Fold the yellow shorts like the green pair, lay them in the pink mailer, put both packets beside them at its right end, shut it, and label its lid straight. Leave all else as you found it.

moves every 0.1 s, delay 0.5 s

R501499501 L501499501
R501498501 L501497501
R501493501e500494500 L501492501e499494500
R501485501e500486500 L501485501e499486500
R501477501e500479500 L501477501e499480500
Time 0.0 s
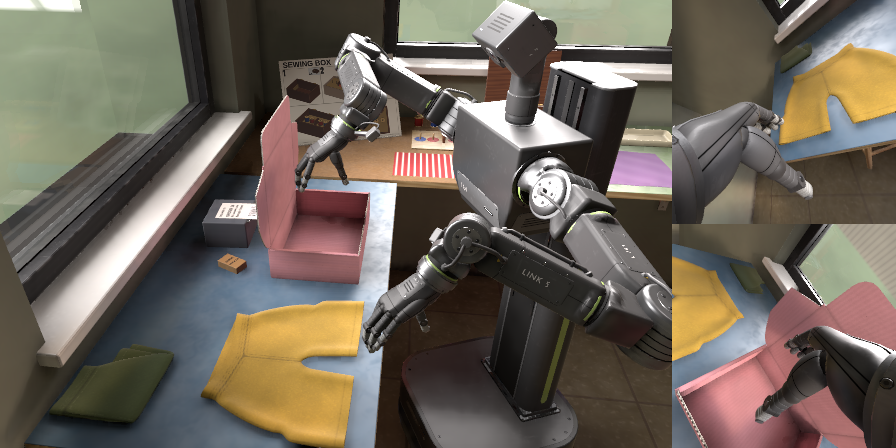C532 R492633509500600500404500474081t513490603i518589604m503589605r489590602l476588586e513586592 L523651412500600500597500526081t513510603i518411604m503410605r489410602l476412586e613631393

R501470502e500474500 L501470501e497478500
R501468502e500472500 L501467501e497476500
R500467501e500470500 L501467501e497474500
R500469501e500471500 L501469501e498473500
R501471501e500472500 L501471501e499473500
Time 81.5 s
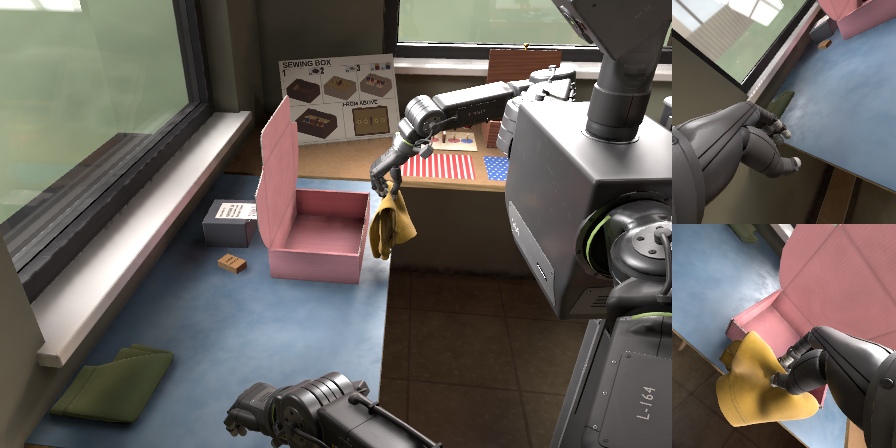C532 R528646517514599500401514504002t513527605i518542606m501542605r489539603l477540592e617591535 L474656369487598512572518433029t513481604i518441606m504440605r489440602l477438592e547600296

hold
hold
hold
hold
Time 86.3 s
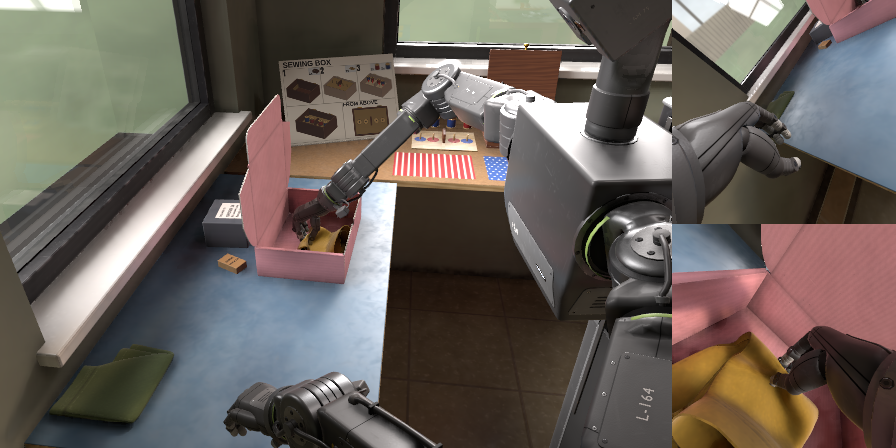C532 R478680525491600500401491509002t513528605i519543606m501542606r489539603l477540592e562592540 L474656369487598512572518433029t513481604i518441606m504440605r489440602l477438592e547600296

hold
R500499500
R498499500500501500500
R495499500
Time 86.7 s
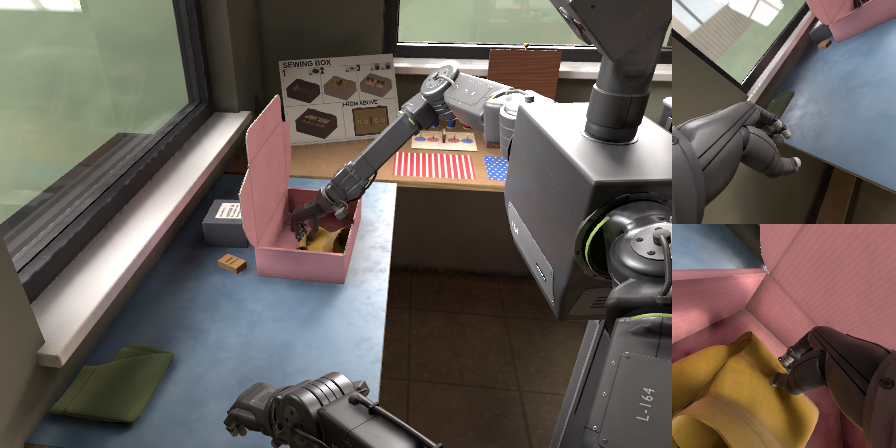C532 R477680525489599501401489509002t513528605i519543606m501542606r489539603l477540592e561593540 L474656369487598512572518433029t513481604i518441606m504440605r489440602l477438592e547600296

R492499501500502500500
R490499501
R490499501500502500500
R490499501500502500500
R490499502500502500500
R491499502
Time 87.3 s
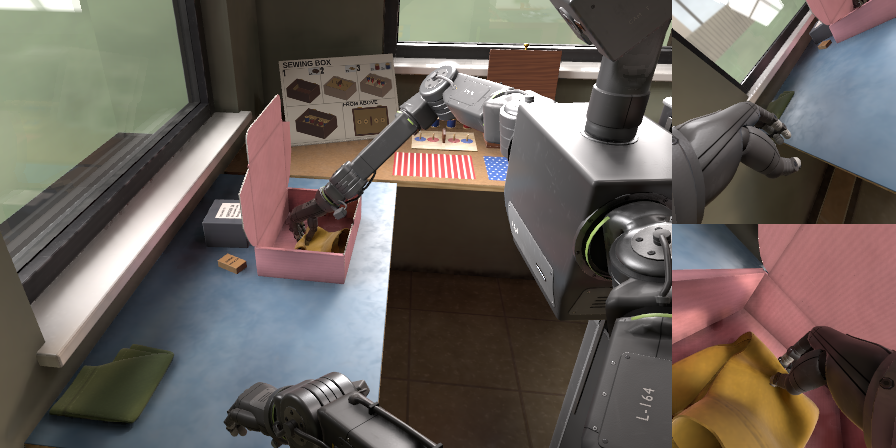C532 R476680525490599501401490510002t513528605i519543606m501542606r489539603l477540592e561593540 L474656369487598512572518433029t513481604i518441606m504440605r489440602l477438592e547600296

R492499501
hold
hold
hold
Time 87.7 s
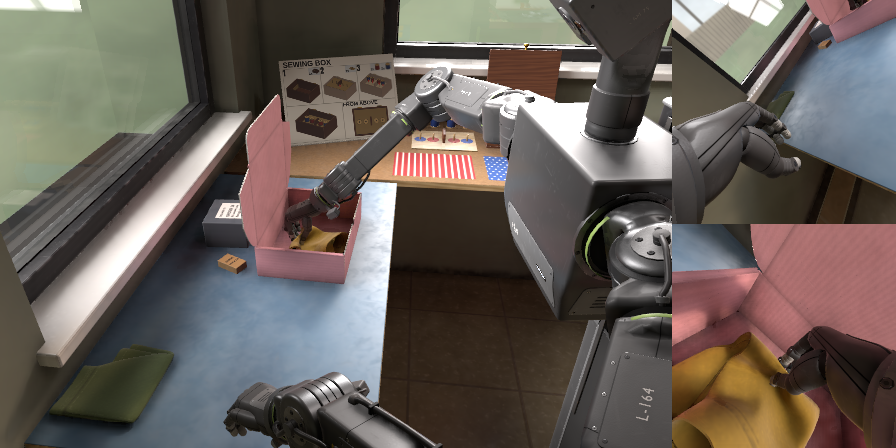C532 R473680526490599501401490512002t513528605i519543606m501542606r489539603l477540592e558593539 L474656369487598512572518433029t513481604i518441606m504440605r489440602l477438592e547600296

hold
Rt504535483
Rt502526489i498488494m502496497r500504500l498505501
Rt500506497i499504499m502508499r499511501l497514501
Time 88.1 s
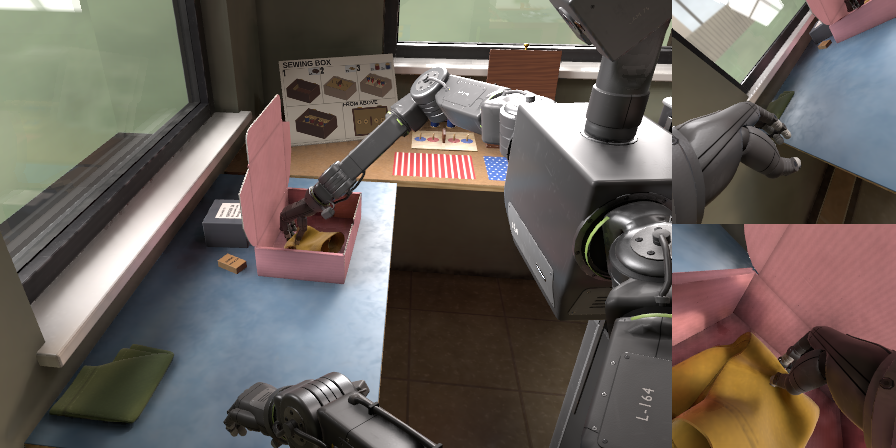C532 R470680526490600501401490513002t513528605i519543606m501542606r489539603l477540592e556593538 L474656369487598512572518433029t513481604i518441606m504440605r489440602l477438592e547600296

Rt499492500i500516500m501515500r499518501l499520501
Rt499489500i498516500m501512499r500518500l501517499
Rt499487500i498515499m501513500r501511499
Rt500494500i499506499m501506500
R501500500t500498500i500501500
Rt500501500
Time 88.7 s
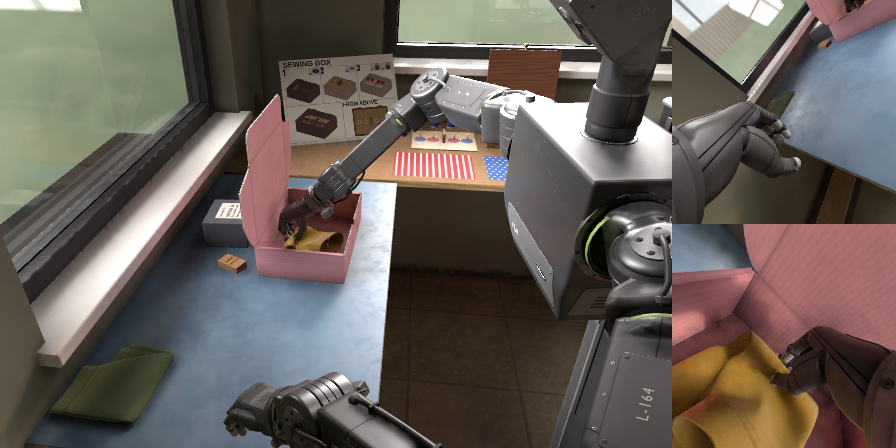C532 R470680526490599501401490513006t513529604i519547606m503547605r488547603l475549593e555593538 L474656369487598512572518433029t513481604i518441606m504440605r489440602l477438592e547600296

hold
R501498500i500499500
R502495499
R503490499
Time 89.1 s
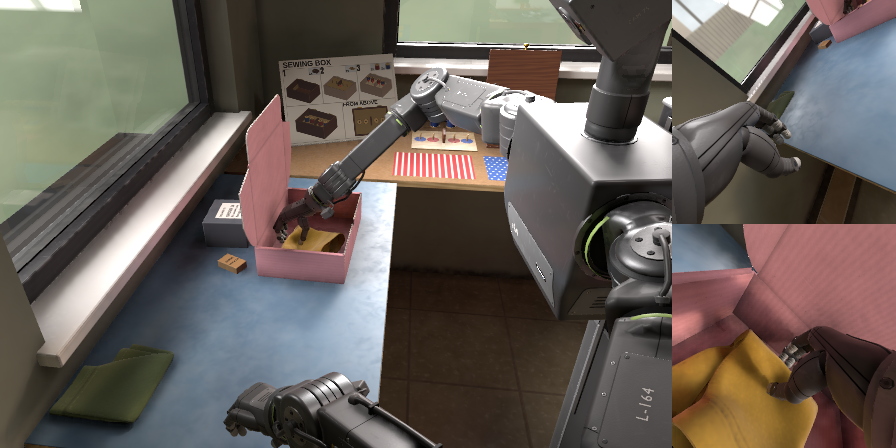C532 R470680526490599501401490513032t512517604i517562605m504561605r489561603l477562592e555593538 L474656369487598512572518433029t513481604i518441606m504440605r489440602l477438592e547600296

R505483499
R506476499500499499500
R508471499
R510468500500499498500
R511468501500499498500
R513469502500499498500
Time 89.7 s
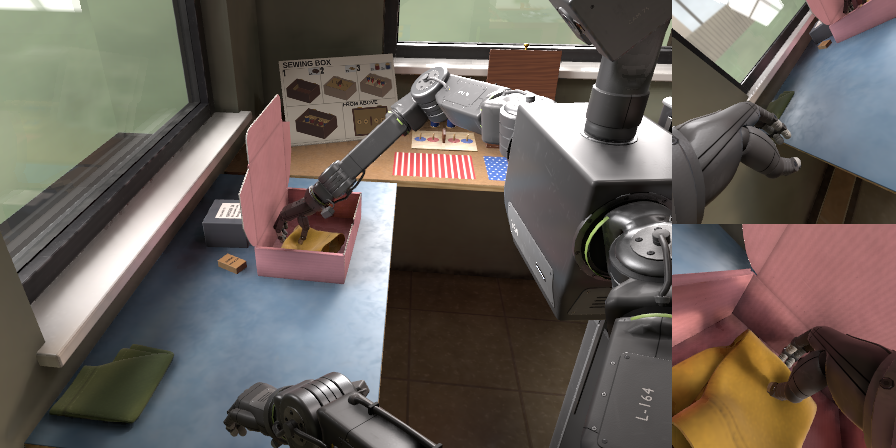C532 R470680526490599501401490513030t512518604i517561606m504561605r489561603l477562592e556593538 L474656369487598512572518433029t513481604i518441606m504440605r489440602l477438592e547600296

R515470504500499497500
R517471507500499497500
R519471509499499496500
R520472510499499496500
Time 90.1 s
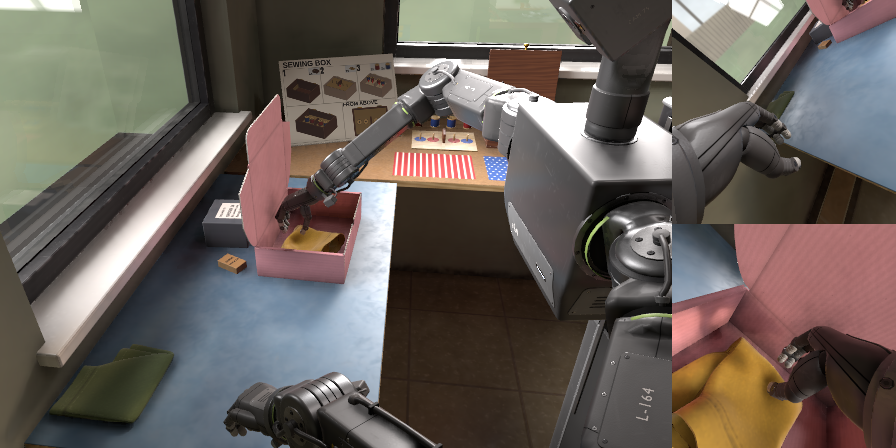C532 R472671526491600501401491512030t512518604i517561606m504561605r489561603l477562592e561590540 L474656369487598512572518433029t513481604i518441606m504440605r489440602l477438592e547600296

R522474511499499496500
R522477512499499496500
R518482511
R514486509
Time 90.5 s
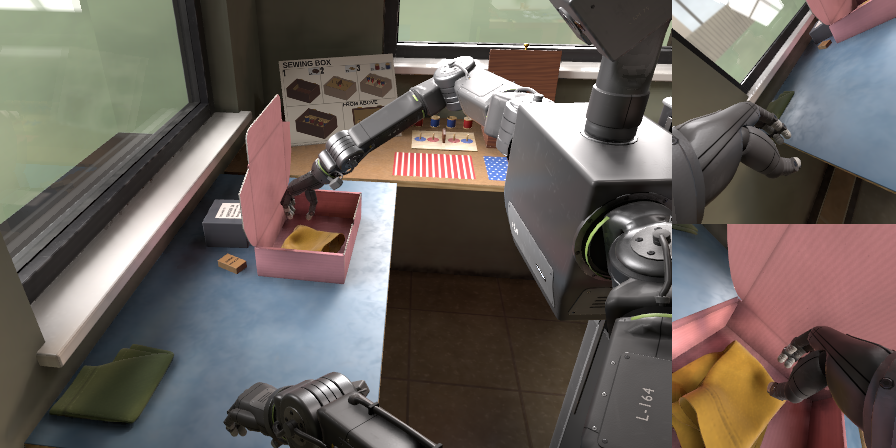C532 R477662527493600501401493512030t512518604i517561606m504561605r489561603l477562592e569588542 L474656369487598512572518433029t513481604i518441606m504440605r489440602l477438592e547600296

R509492506500500498500
hold
hold
R501498500500500500500
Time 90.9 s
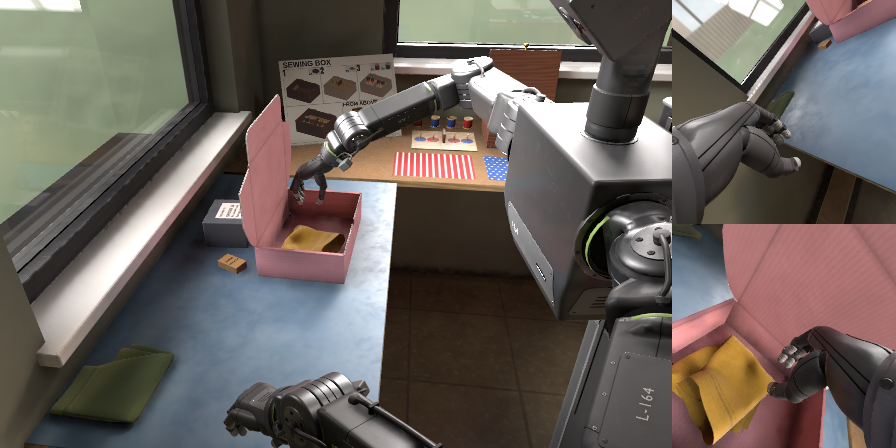C532 R483654531498600500401498511030t512518604i517561606m504561605r489561603l477562592e578588543 L474656369487598512572518433029t513481604i518441606m504440605r489440602l477438592e547600296

hold
hold
L500499507500502501500t500502500i500497500m500497501r500497500l500497500
L498498516500505501500t500508500i500491500m500492501r500491500l500493500
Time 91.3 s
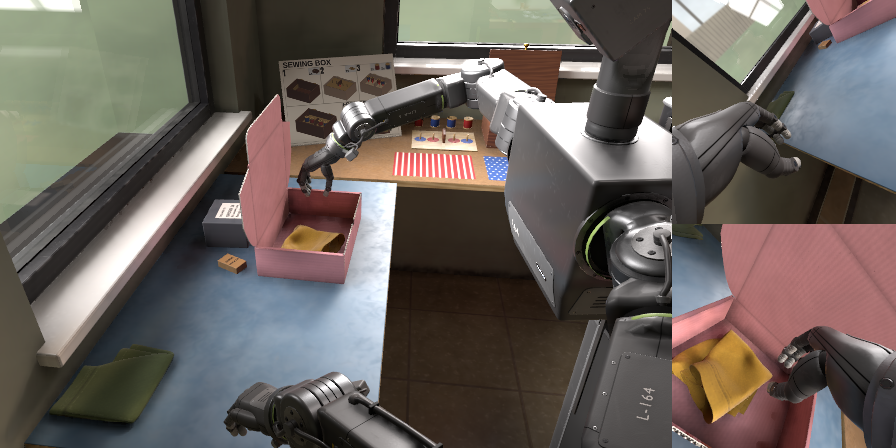C532 R486651533500600500401500510030t512518604i517561606m504561605r489561603l477562592e582589543 L474656369487598512572518433029t513481604i518441606m504440605r489440602l477438592e547600296

L493498529501510501500t500513500i500486500m500487500r500487500l500487499
L487498540502514501500r500489500
L483496549502517501500t500507500
L481493555502518502500
L481491558502519502500
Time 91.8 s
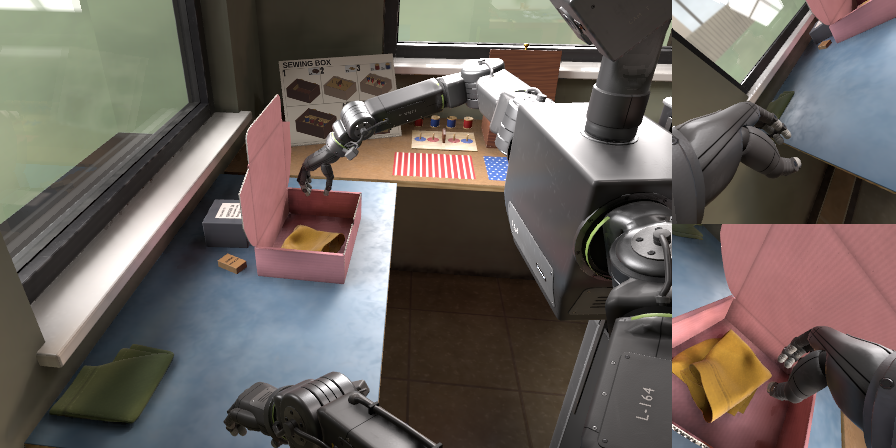C532 R487650534500600500401500510030t512518604i517561606m504561605r489561603l477562592e582589543 L474656370487598512572518433029t513482604i518440606m504439605r489440602l477437592e547600296

L482491559503520502500e461505544
L482491559503520502500
L482491558503520502500
L482492556503519502500
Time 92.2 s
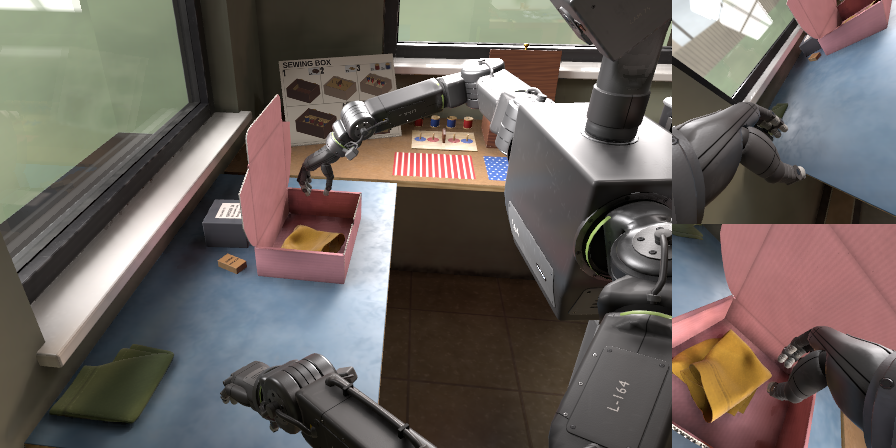C532 R486650534500600500401500510030t512518604i517561606m504561605r489561603l477562592e582589544 L471655380488598515563519425055t513494605i518427606m504427605r489426602l477425591e539602302

L484493553503518502500
L487494545503515502500
L489494534502511502500
L493496521501507502500
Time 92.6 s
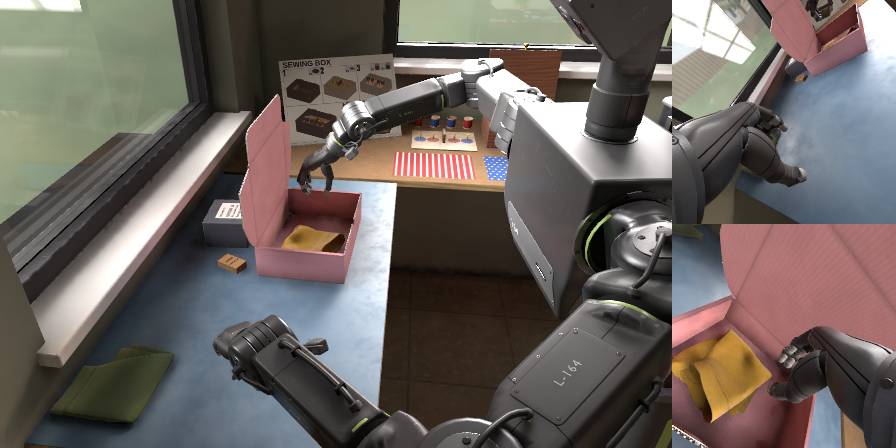C532 R486650534500600500401500511030t512518604i517561606m504561605r489561603l477562592e582589543 L464653399491598519545521413056t513495605i518426606m504426605r489426602l477424591e527603315

L497497510
hold
hold
hold
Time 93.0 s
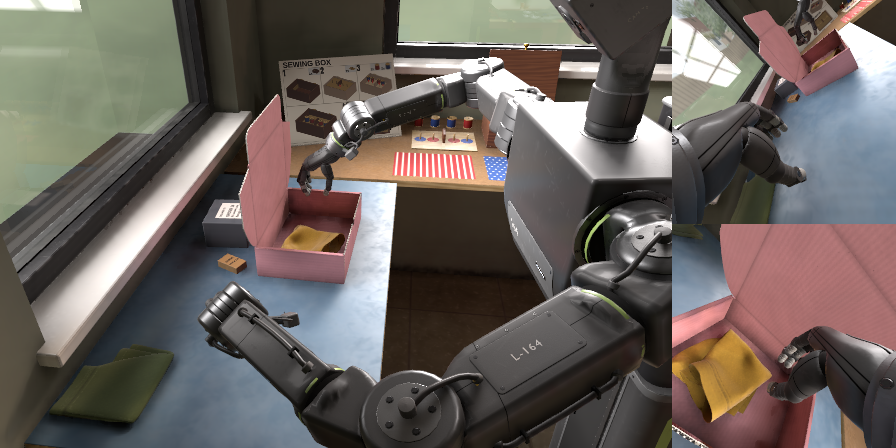C532 R486651534500600500401500510030t512518604i517561606m504561605r489561603l477562592e582588543 L459651416494597524526524407056t513495605i518426606m504426605r489426602l477424591e518607332

hold
hold
L501499498
hold
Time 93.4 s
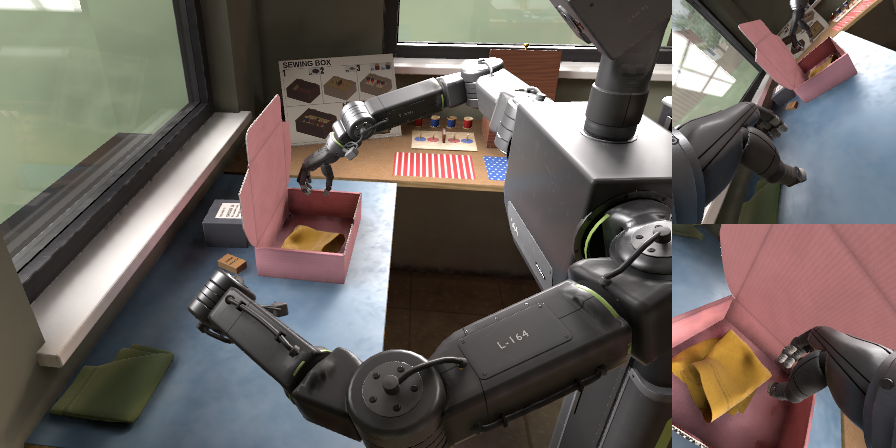C532 R486650534500600500401500510030t512518604i517561606m504561605r489561603l477562592e582588544 L457650422494597525520525405056t513495605i518426606m504426605r489426602l477424591e516608338

L501499497
hold
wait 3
R501499498 L502499498
R501499497 L502499497 B501499499
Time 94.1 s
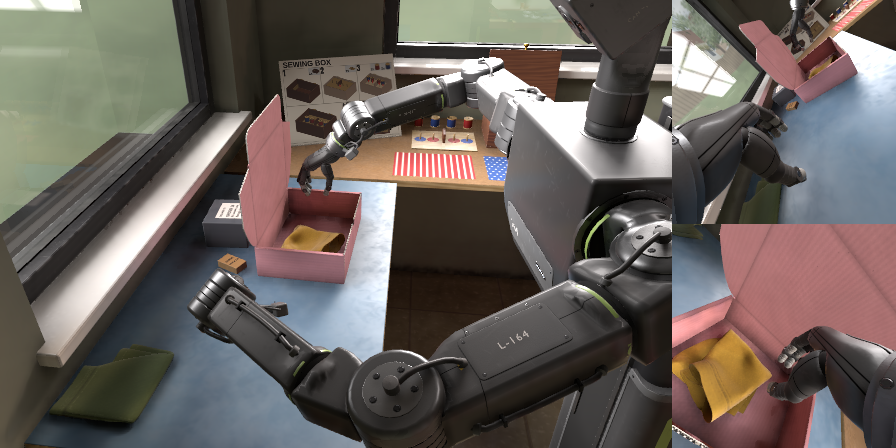C532 R486650534500600500401500510030t512518604i517561606m504561605r489561603l477562592e582588544 L457650421494597525520525405056t513495605i518426606m504426605r489426602l477424591e516608338

R501499496 L502499495 B501498498
R500500495 L502500494500499500500 B501497498
R500500493500499500500 L503500492 B502497498
R501499491 L504499490 B502496497
R500499488 L504499488500499500500 B502496496
R500499487500499500500 L505499487e504497489 B503495495
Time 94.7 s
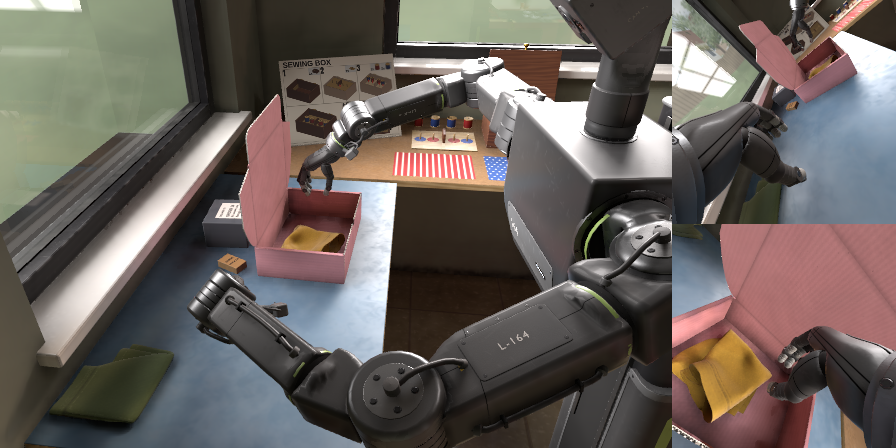C532 R487650534500600500401500511030t512518604i517561606m504561605r489561603l477562592e582588544 L457650421494597525520526405056t513495605i518426606m504426605r489426602l477424591e516608337

R500499486500498500500 L506499485500498500500 B504494495
R499499485 L506500483 B504493494
R499499484500498500500 L506500482 B504493494
R500499482500498500500 L507499480501498500500 B504493493
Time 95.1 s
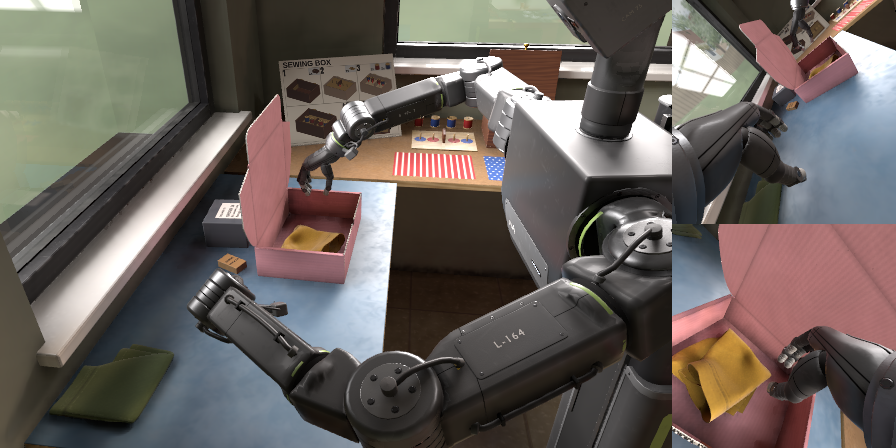C532 R486651534500600500401500511030t512518604i517561606m504561605r489561603l477562592e582588545 L456650422494597525520525405056t513495605i518426606m504426605r489426602l477424591e515608337

R500499480500498500500 L508499478 B505492493
R500499478500498500500 L508499477500498500500 B505491492
R499499478500498500500 L508500476500498499500 B505490492
R499499477500497500500 L508500474500498499500 B506490491
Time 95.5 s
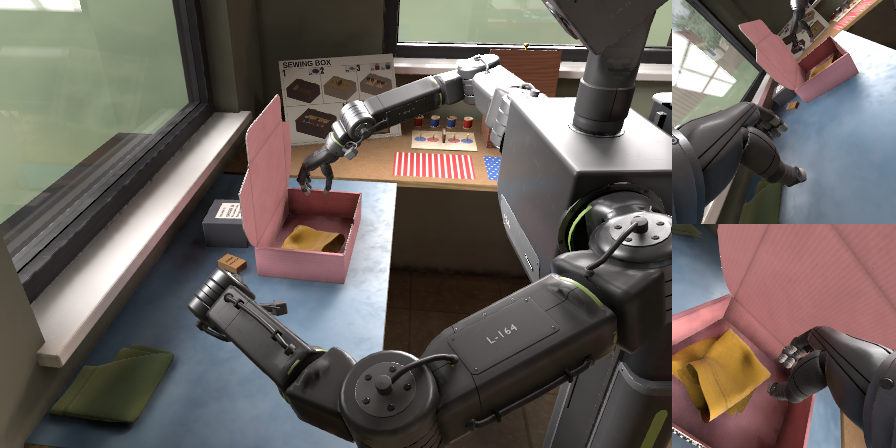C532 R486651535500600500401500511030t512518604i517561606m504561605r489561603l477562592e581588548 L456650422494597525520525405056t513495605i518426606m504426605r489426602l477424591e514607337

R499499476 L510499473500497500500 B506490491
R499499474500497500500 L510499471500497500500e513496476 B506489490
R499499472500497500500 L511499470500497500500 B506488490
R499499472500497500500 L511499469500497500500 B507488489
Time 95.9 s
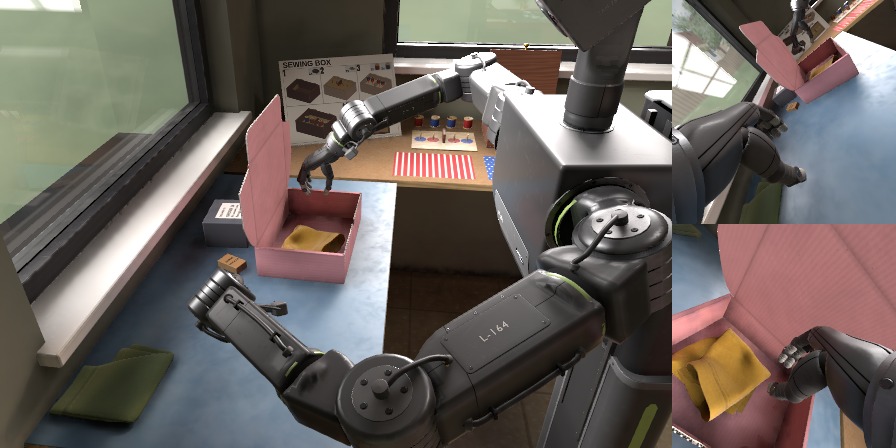C532 R486651535500600500401500511030t512518604i517561606m504561605r489561603l477562592e580588552 L456650422494597525520526406056t513495605i518426606m504426605r489426602l477424591e513607336

R498499471500497500500 L510499468500497500500 B507488489
R498499470500497500500 L511500467 B508487489
R498499468500497501500 L511500466500497499500 B508487489
R499499468500496501500 L512500465500497499500 B508486488
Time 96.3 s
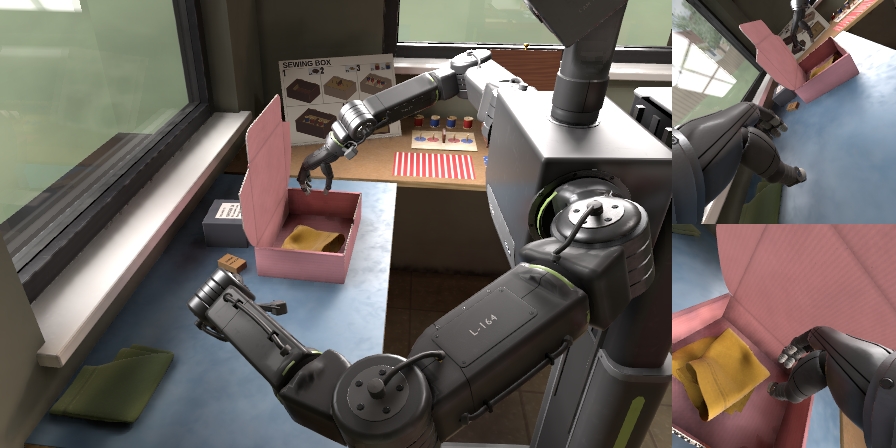C532 R486650535500600500401500511030t512518604i517561606m504561605r489561603l477562592e579587557 L456650423494597525520526406056t513495605i518426606m504426605r489426602l477424591e512607336

R499499467500496500500 L512500464500497500500 B507486488
R499499467500496500500 L513499464500497500500e522493475 B508486487
R498499466500496500500 L513499463500497500500 B508486487
R498499465 L512500462500496499500 B508485487
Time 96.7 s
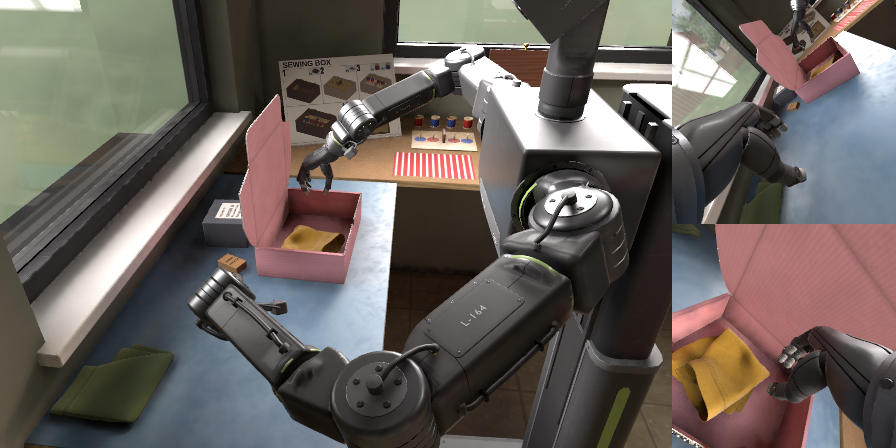C532 R486650535500600500401500511030t512518604i517561606m504561605r489561603l477562592e576587563 L456650423493597525520526406056t513495605i518426606m504426605r489426602l477424591e512606335

R498500465499497500500e476498498 L512500462500496499500 B508485487
R499499465499496500500 L513499461500496500500 B509485487
R499499465500496500500 L514499461500497500500 B509485487
R498499464500496500500e472496496 L514500460500497500500 B509485487
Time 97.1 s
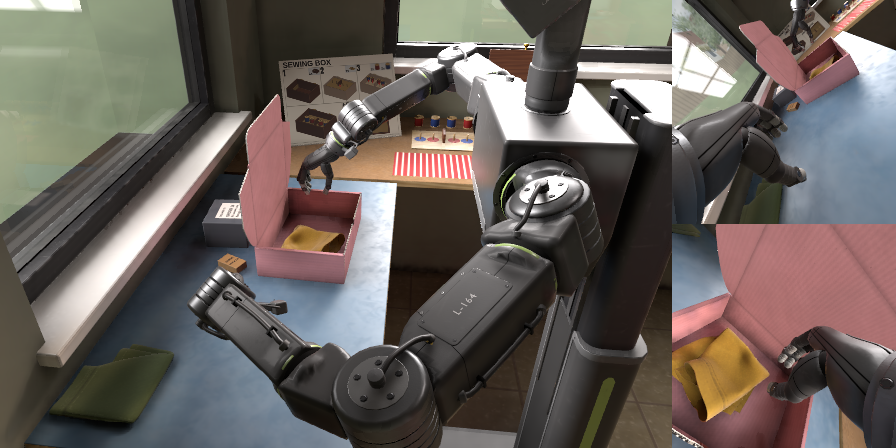C532 R486650535500600500401500511030t512518604i517561606m504561605r489561603l477562592e573587569 L456650423494597525520526406056t513495605i518426606m504426605r489426602l477424591e512605336

R498500464500496500500 L513500460500496500500 B508485486
R498499464500496500500 L513500460 B508484486
R499499464500496500500 L514499461500496500500 B509484487
R499499465499496500500 L514499461499496499500 B509485487
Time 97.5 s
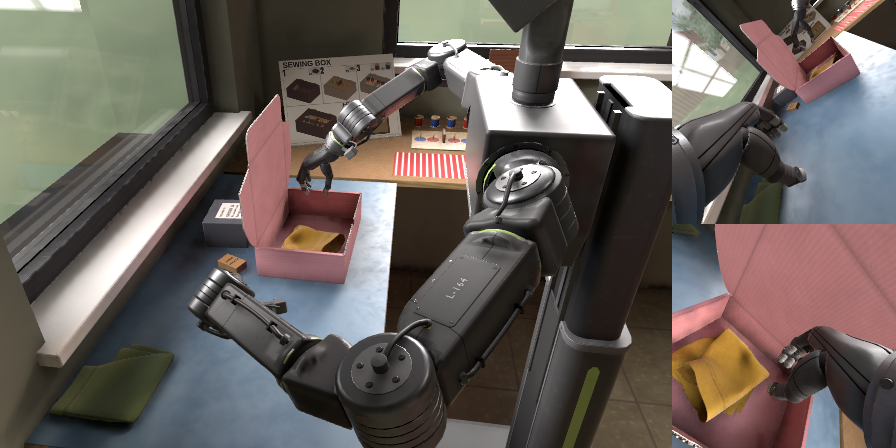C532 R486650535500600500401500511030t512518604i517561606m504561605r489561603l477562592e569586576 L456650423494597525521526406056t513495605i518426606m504426605r489426602l477424591e513602338

R498500464499496500500e469497492 L513500461499496499500e518491489 B509485486
R498500464500496500500 L513500460500496500500 B508485486
R498500465500496500500 L514499461500497500500 B508485487
R499499465500496501500 L514499461500496500500 B508485487
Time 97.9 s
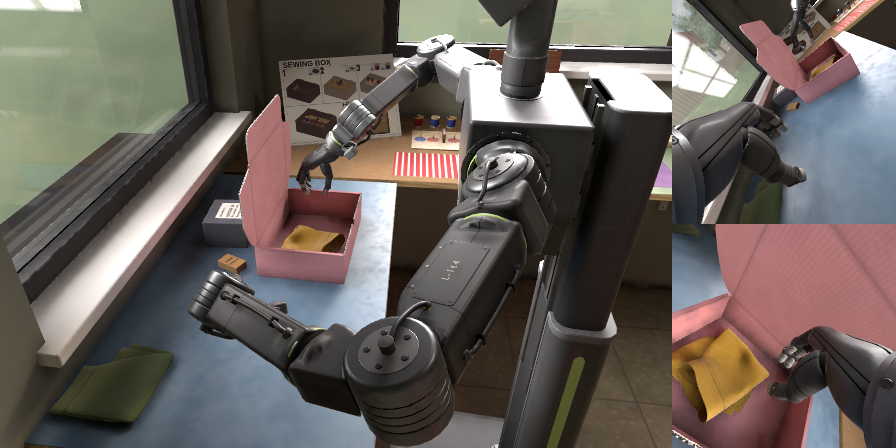C532 R486650535500600501401500511030t512518604i517561606m504561605r489561603l477562592e563585583 L456650423494596526520526406056t513495605i518426606m504426605r489426602l477424591e515599341

R499499465500496501500 L513499462 B509485487
R498499466500496500500 L513499463500497500500 B509485488
R498500467500496500500 L512499464500497500500 B508486488
R499500468 L513500464500496500500 B508486488
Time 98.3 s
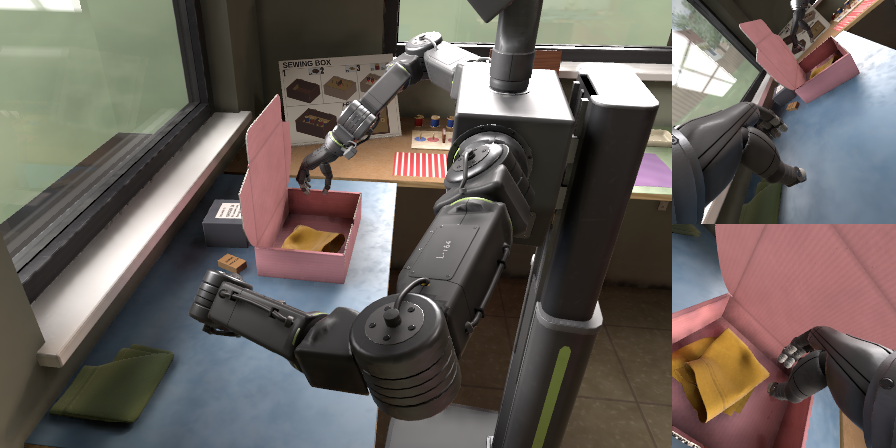C532 R486651535500600500401500511030t512518604i517561606m504561605r489561603l477562592e556585589 L456650423494597525521526406056t513495605i518426606m504426605r489426602l477424591e517595345

R500499468499497500500 L513499464500496500500 B508487488
R499499469499497500500 L512500465 B507487488
R499500469499496500500e472499485 L511500466500497499500 B507487488
R499500470500496500500 L511499468500497500500 B507487489
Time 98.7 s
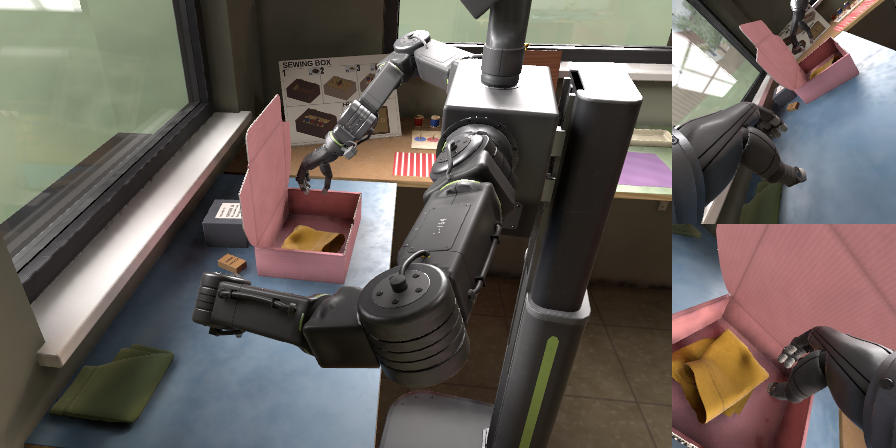C532 R485650535500600501401500510030t512518604i517561606m504561605r489561603l477562592e549585594 L456650422494597525521526406056t513495605i518426606m504426605r489426602l477424591e519589350

R499500472 L511499469499497500500 B507488490
R499499473500497500500 L511499470499497500500 B507488490
R500499474500497500500 L511499471500497500500 B507489490
R500499475 L510499472500497500500 B506489490
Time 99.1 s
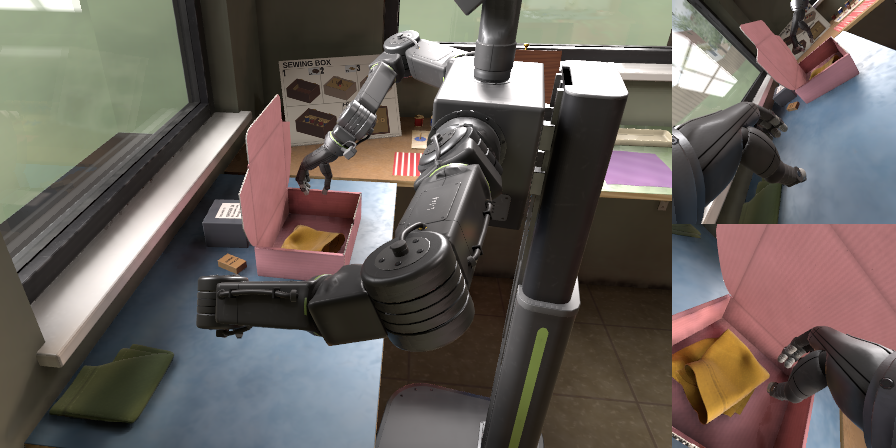C532 R486650535500600500401500511030t512518604i517561606m504561605r489561603l477562592e543586597 L456650422494597525521526406056t513495605i518426606m504426605r489426602l477424591e520583355

R500500476500497501500 L510499473500497500500 B505490491
R500499477 L510499475 B505490492
R500499479500497501500 L510499476500498500500e513497497 B505491492
R499500480 L508499478500498500500 B505492492
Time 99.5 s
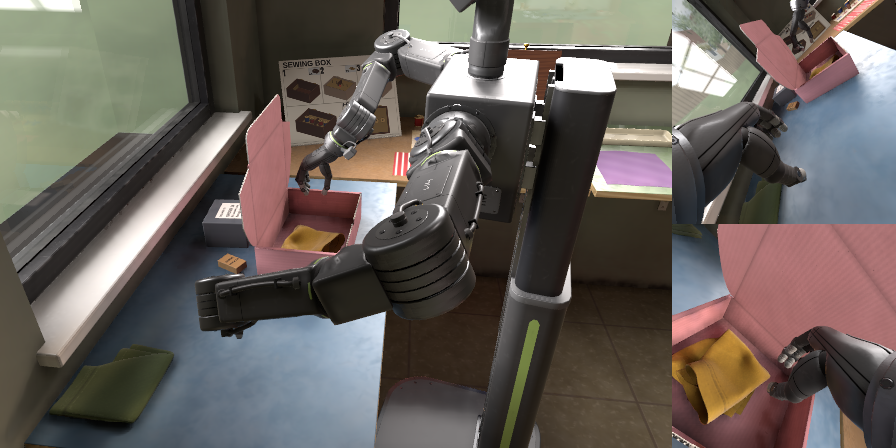C532 R486650534500600500400500510030t512518604i517561606m504561605r489561603l477562592e537586600 L457650422494597525521526406056t513495605i518426606m504426605r489426602l477424591e521579362

R499500482499498500500 L507500480 B505492493
R500500482 L507500481500498499500 B504493494
R501500484499498500500 L507499483 B504493494
R501499485500498500500 L507499484499498500500 B504494495
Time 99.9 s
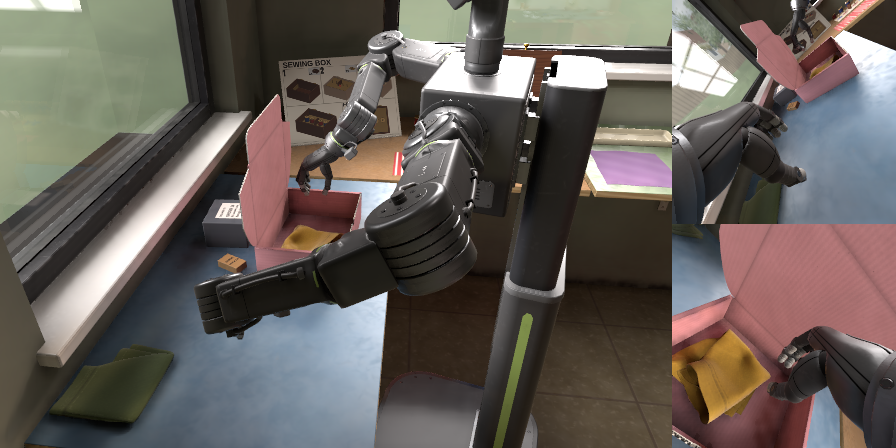C532 R486650534500600501400499510030t512518604i517561606m504561605r489561603l477562592e533586601 L457650421493597525521526406056t513495605i518426606m504426605r489426602l477424591e522576367

R500499487 L506499486 B503495495
R500499489 L505500488 B502496496
R500499490500499500500 L505499489500499500500 B502496497
R501499492 L505499491 B502496497
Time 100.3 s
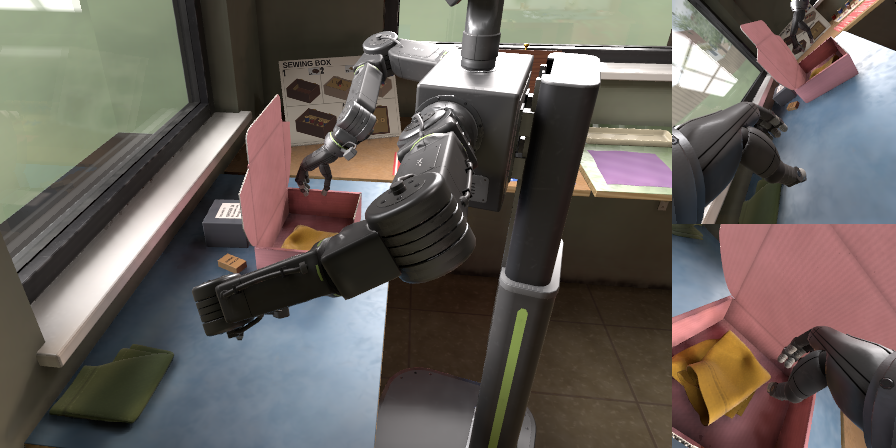C532 R485651534500600500400500510030t512518604i517561606m504561605r489561603l477562592e530587602 L457650421494597525521526406056t513495605i518426606m504426605r489426602l477424591e523575372

R501500494 L504499493500499500500 B502497497
R501500496 L503499495
B501499499
R501499497500499500500
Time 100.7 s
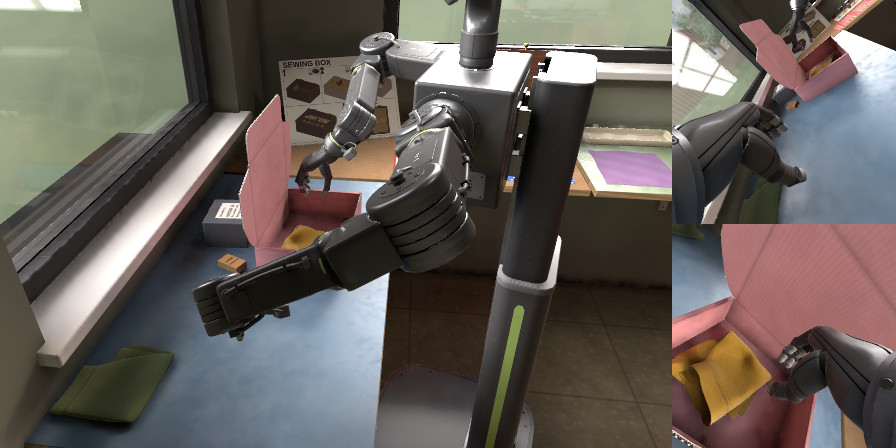C532 R486650533500600500400500510030t512518604i517561606m504561605r489561603l477562592e528588603 L457650420494597525521526406056t513495605i518426606m504426605r489426602l477424591e523574375

L502499499
hold
hold
hold
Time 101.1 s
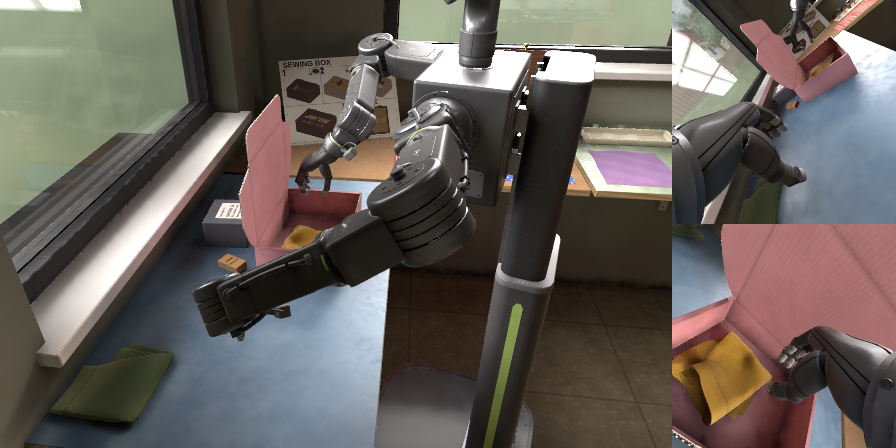C532 R485651533500600500400500510030t512518604i517561606m504561605r489561603l477562592e527588603 L457650420494597525522526406056t513495605i518426606m504426605r489426602l477424591e523573376

hold
R502500500499500499500
R506502497497501497500
R511505493492503493500e501501501
R519509488487505488500
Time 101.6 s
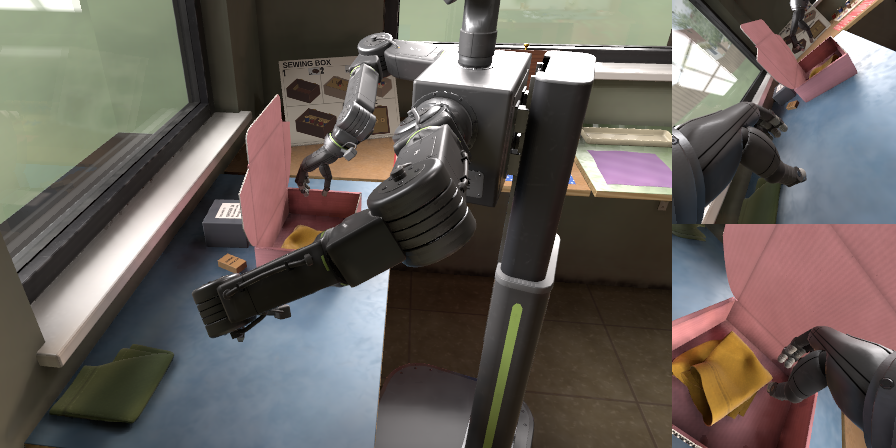C532 R485650533500600500400500509030t512518604i517561606m504561605r489561603l477562592e527588603 L457650420494597525522526406056t513495605i518426606m504426605r489426602l477424591e523573376

R526511483482507482500e504504504
R533510477476510476500e505504504
R538506470471514471500e506505505
R543500464466519466500e507507505
R545491458461524461500e509508507
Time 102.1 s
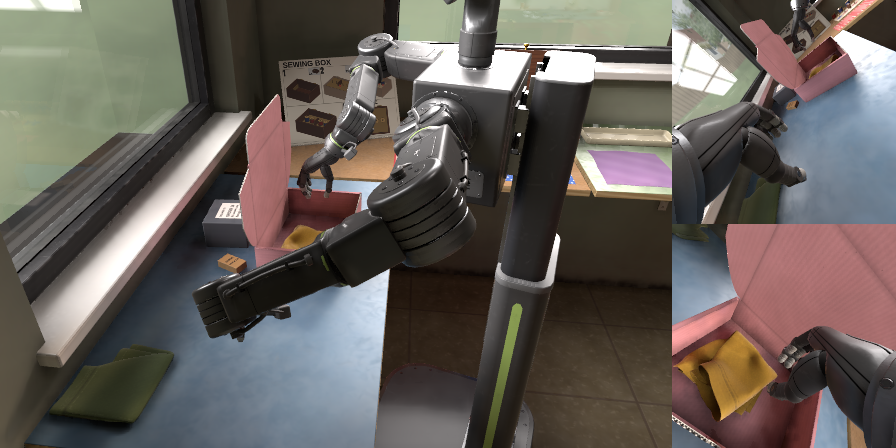C532 R487651531504600495401505510030t512518604i517561606m504561605r489561603l477562592e527588603 L457650420494597525522526406056t513495605i518426606m504426605r489426602l477424591e523573376

R543480454458529455500e510510508
R536466452455535450500e512510509
R525452453453540446500e513511509
R509442457452546441500e514511509
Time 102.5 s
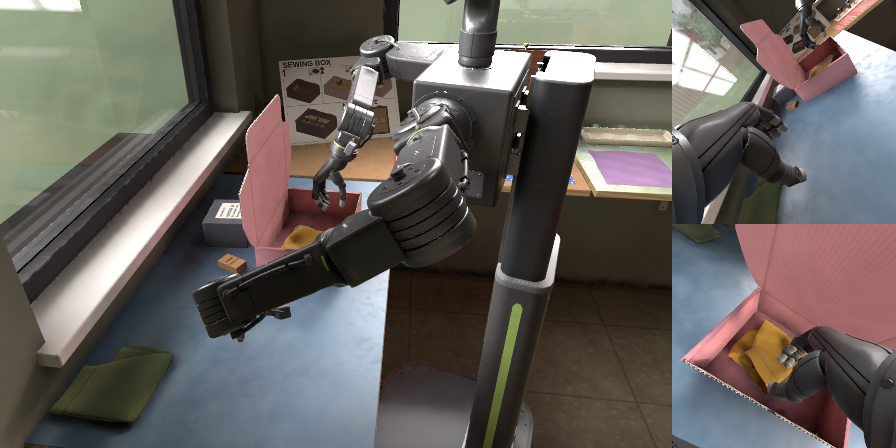C532 R498654523527591469407533517030t512518604i517561606m504561605r489561603l477562592e528590604 L457650420494597525522526406056t513495605i518426606m504426605r489426602l477424591e523573376

R491436466452551437500e515513509
R470435479453555432500e517513510
R453441495454557429500e518514510
R441452509456558426500
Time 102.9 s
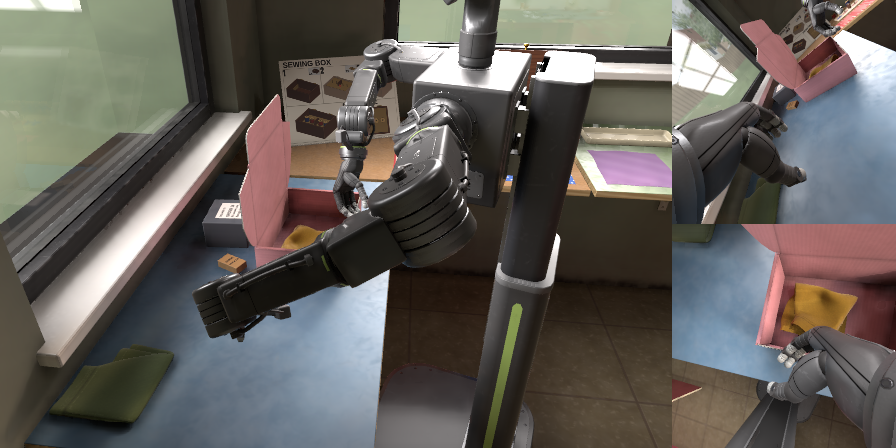C532 R512647507544548424440579516030t512518604i517561606m504561605r489561603l477562592e531593606 L457650420494597525522526406056t513495605i518426606m504426605r489426602l477424591e523573376

R436468521459556424500
R436485531461555423500
R443504539464552423500e512512505
R453521544467551423500
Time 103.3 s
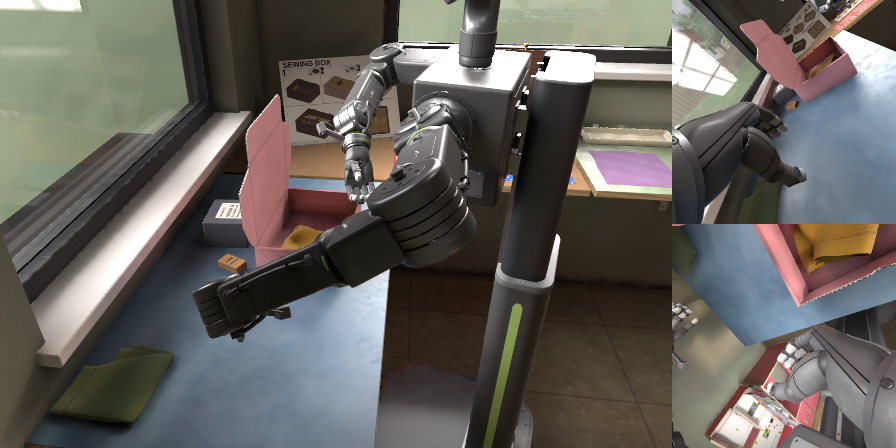C532 R508625495503483402506598483030t512518604i517561606m504561605r489561603l477562592e535595609 L457650420494597525522526406056t513495605i518426606m504426605r489426602l477424591e523573376

R466537546471548424500e512511504
R482548544475545425500
R499554540478541428500e511511503
R514555534481538431500
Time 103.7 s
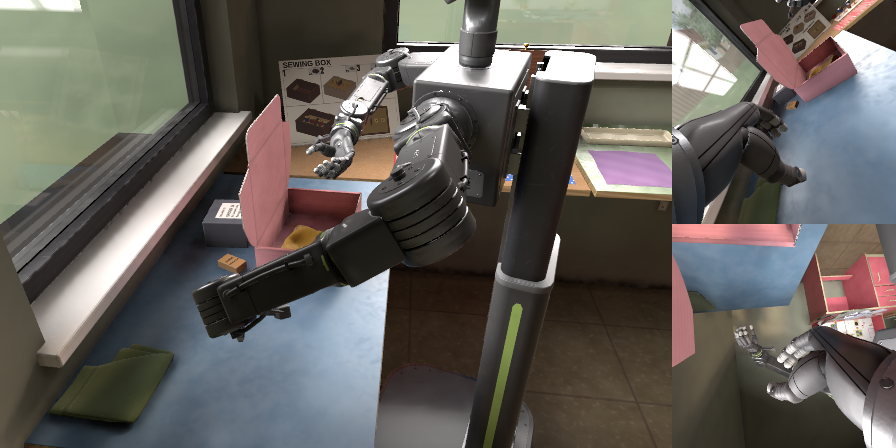C532 R485615502428475435545554429030t512518604i517561606m504561605r489561603l477562592e540599611 L457650420494597525522526406056t513495605i518426606m504426605r489426602l477424591e523573376

R526551528485533436500e509509502
R533544522488529441500
R538537517491525447500e507505501
R539529512493520453500
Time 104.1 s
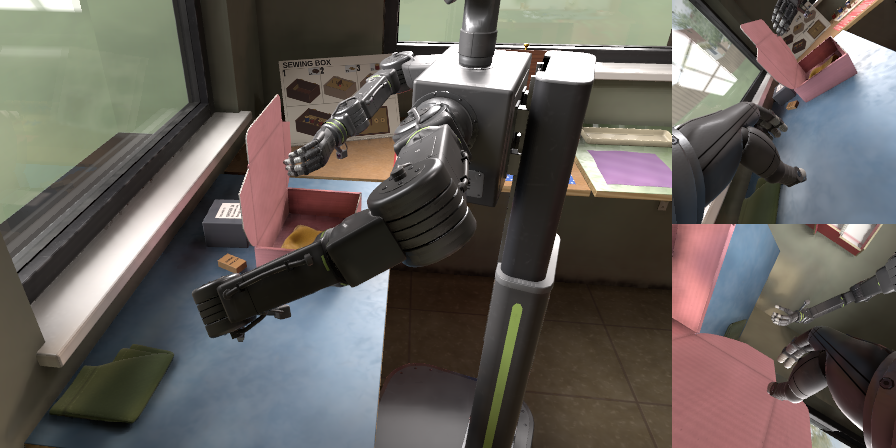C532 R473627517408534480520496402030t512518604i517561606m504561605r489561603l477562592e543602613 L457650420494597525522526406056t513495605i518426606m504426605r489426602l477424591e523573376

R538521508495516460500e504504501
R533515506496513467500
R527510504497509475500
R519505503498506483500
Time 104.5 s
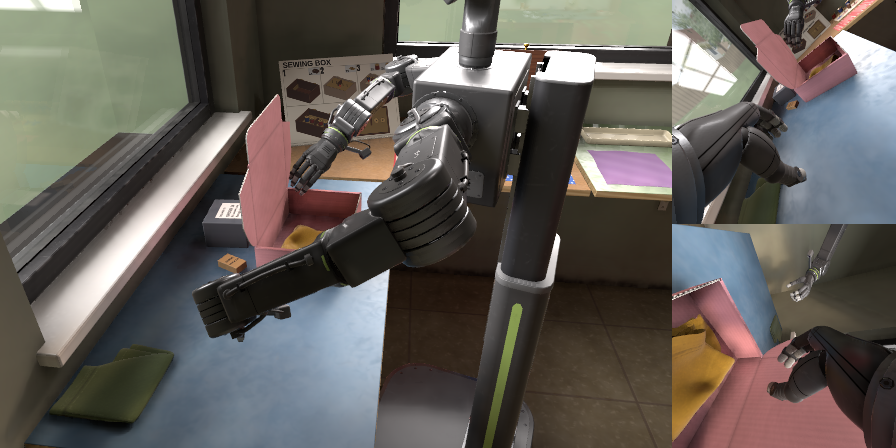C532 R481645526447585497475481405030t512518604i517561606m504561605r489561603l477562592e546604614 L457650420494597525522526406056t513495605i518426606m504426605r489426602l477424591e523573376

hold
R506501501
hold
hold
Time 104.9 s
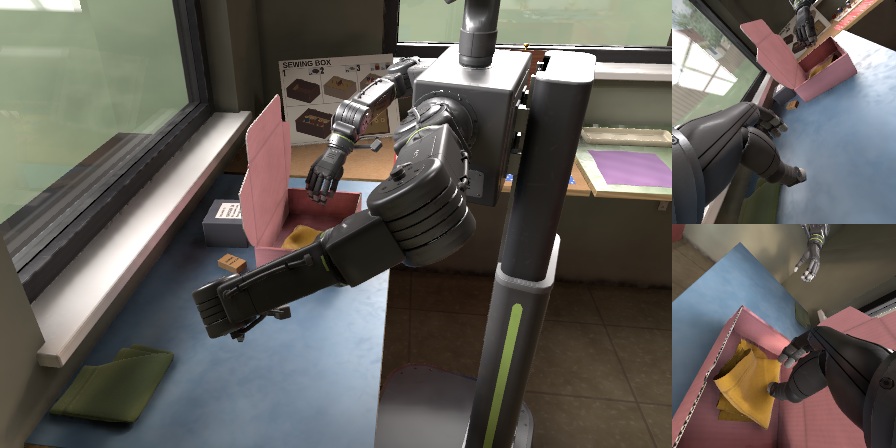C532 R494653529487599498452492413030t512518604i517561606m504561605r489561603l477562592e548606614 L457650420494597525522526406056t513495605i518426606m504426605r489426602l477424591e523573376

hold
R501500500500500500500
Rt500499500i500501500m500501500r500501500l500501500
R501502500t500494500i500506500m500506500r500506500l500506500
